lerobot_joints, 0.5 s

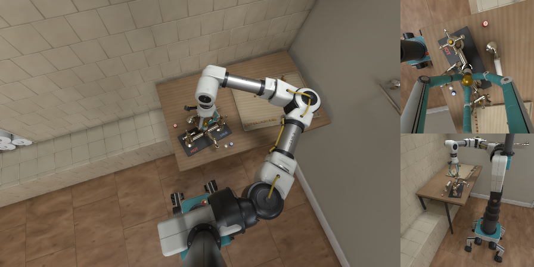R joints 94 52 -85 112 -89 95 -77, 452 -165 944, 0 -1 -100, 74 -68 1, 24, tips 0 -19 198, 16 9 198, -16 10 199. Torso joints 315. Base. Camera 86 -26 1814, 34 -10 -93, -30 -95 0
{"j1.pos": 93.6, "j2.pos": 51.5, "j3.pos": -84.6, "j4.pos": 112.3, "j5.pos": -88.7, "j6.pos": 95.4, "j7.pos": -76.5, "grip.pos": 14, "thumb_x.pos": 0.0, "thumb_y.pos": -18.5, "thumb_z.pos": 198.3, "index_x.pos": 15.8, "index_y.pos": 9.1, "index_z.pos": 198.5, "middle_x.pos": -16.3, "middle_y.pos": 9.6, "middle_z.pos": 198.8, "t1.pos": 314.8, "forward.pos": 0.0, "left.pos": 0.0, "turn_left.pos": 0.0}

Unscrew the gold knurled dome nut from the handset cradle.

{"j1.pos": 92.7, "j2.pos": 51.8, "j3.pos": -83.7, "j4.pos": 112.3, "j5.pos": -88.8, "j6.pos": 95.5, "j7.pos": -151.8, "grip.pos": 5, "thumb_x.pos": 0.0, "thumb_y.pos": -7.5, "thumb_z.pos": 194.9, "index_x.pos": 1.0, "index_y.pos": -1.2, "index_z.pos": 192.5, "middle_x.pos": -0.7, "middle_y.pos": -1.1, "middle_z.pos": 192.5, "t1.pos": 315.9, "forward.pos": 0.0, "left.pos": 0.0, "turn_left.pos": 0.0}
